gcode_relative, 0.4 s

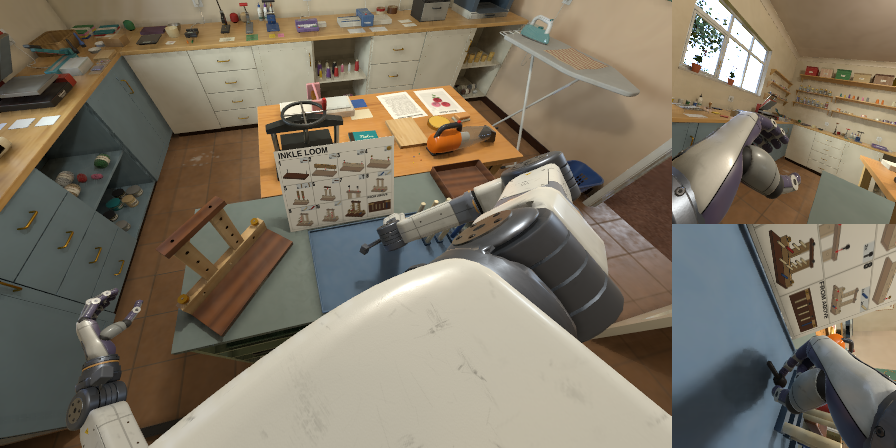R 315 -497 896, -30 -49 -82, 90 -43 -7, 6, tips 15 32 124, 15 63 125, 7 44 67, -10 41 59, -21 41 54. L 581 290 1006, 68 -67 -31, -70 -46 -55, 46, tips 15 -16 124, 20 -77 125, 4 -77 125, -13 -78 121, -28 -80 109. Base. Camera 107 -43 1610, 45 -34 -83, -61 -79 0

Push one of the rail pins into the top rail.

T1 G91 G1 X9.0 Y23.8 Z-11.7 A0.0 B0.0 C0.5 S0.0
T2 G91 G1 X0.0 Y0.0 Z0.0 A0.0 B0.0 C0.0 S46.3
